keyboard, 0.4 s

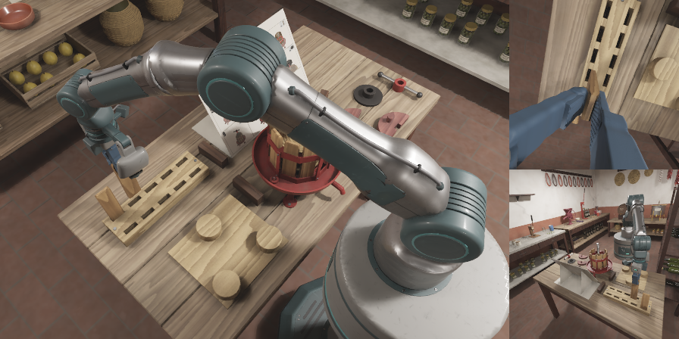R -339 799 546, 0 100 0, 75 1 -66, 11. Base. Camera 1029, 0 83 55, 100 1 0

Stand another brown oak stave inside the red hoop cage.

> d64 r62 w3 x11
